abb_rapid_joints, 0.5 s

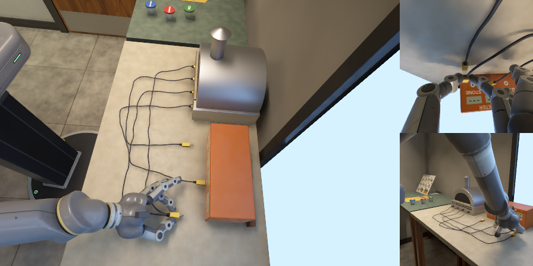R joints 74 71 47 109 -6 -7 -148, 658 -223 46, 70 19 -68, -17 98 10, 9, tips 0 -18 175, 30 101 173, 0 14 177, -30 101 173. Torso joints 905. Camera 699 -285 738, 1 46 -89, 99 15 9
MoveAbsJ [74.2,71.2,47.4,108.6,-6.1,-7.4,-148.2], vmax, fine, tool0;
g_MoveTo 9.2;
Set_thumb [0.0,-18.4,175.4];
Set_index [30.3,101.1,172.8];
Set_middle [0.0,14.1,177.1];
Set_ring [-30.3,101.1,172.9];
Set_torso [904.9];

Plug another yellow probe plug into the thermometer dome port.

MoveAbsJ [72.0,66.8,47.3,112.7,-3.8,-10.1,-145.2], vmax, fine, tool0;
g_MoveTo 0.0;
Set_thumb [0.0,-13.3,173.3];
Set_index [30.3,95.1,175.8];
Set_middle [0.0,6.1,174.1];
Set_ring [-30.3,95.1,175.9];
